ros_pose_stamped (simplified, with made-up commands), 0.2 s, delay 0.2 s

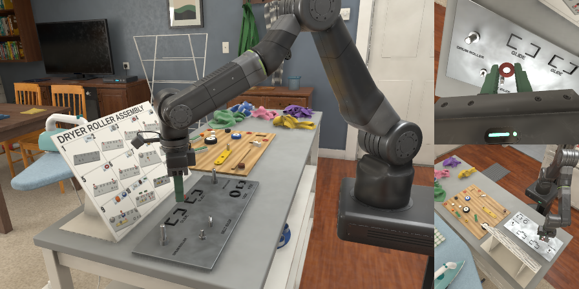R 547 317 104, 0 -1 -100, 51 -86 1, 26. Base. Camera 178 957 484, 36 -87 -33, -93 -37 -4
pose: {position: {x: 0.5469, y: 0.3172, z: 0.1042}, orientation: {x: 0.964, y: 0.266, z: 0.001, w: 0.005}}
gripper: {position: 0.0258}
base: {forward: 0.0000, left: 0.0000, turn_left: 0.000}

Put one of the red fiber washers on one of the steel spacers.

pose: {position: {x: 0.5530, y: 0.3965, z: 0.0881}, orientation: {x: 0.966, y: 0.257, z: 0.000, w: 0.001}}
gripper: {position: 0.0012}
base: {forward: -0.0001, left: 0.0001, turn_left: 0.000}
